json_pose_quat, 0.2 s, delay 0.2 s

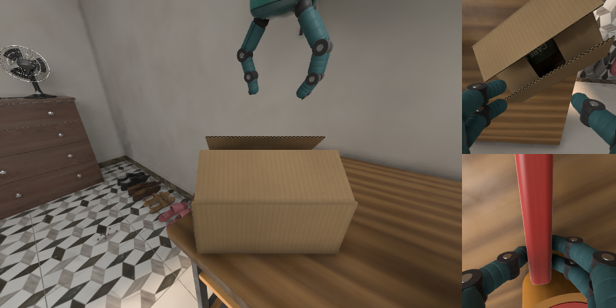R 385 -674 55, 5 -7 -100, 78 62 0, 16, tips 0 -17 144, 12 16 146, -12 16 147. L 486 -23 268, 12 -6 -99, 47 88 0, 68, tips 0 43 145, 12 -42 146, -12 -42 147. Base. Head 8 24. Camera 200 13 271, 91 13 -41, 14 -99 0
{"right": {"position": [0.385, -0.674, 0.055], "rotation": [0.037, 0.434, 0.900, -0.018], "gripper": 0.016, "thumb": [0.000, -0.017, 0.144], "index": [0.012, 0.016, 0.146], "middle": [-0.012, 0.016, 0.147]}, "left": {"position": [0.486, -0.023, 0.268], "rotation": [0.068, 0.243, 0.968, -0.015], "gripper": 0.068, "thumb": [0.000, 0.043, 0.145], "index": [0.012, -0.042, 0.146], "middle": [-0.012, -0.042, 0.147]}, "base": [0.000, 0.000, 0.000], "head": [0.139, 0.418]}

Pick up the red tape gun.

{"right": {"position": [0.387, -0.667, 0.091], "rotation": [0.021, 0.462, 0.887, -0.003], "gripper": 0.001, "thumb": [0.000, 0.008, 0.132], "index": [0.012, -0.005, 0.137], "middle": [-0.012, -0.008, 0.136]}, "left": {"position": [0.486, -0.022, 0.268], "middle": [-0.012, -0.043, 0.146]}}
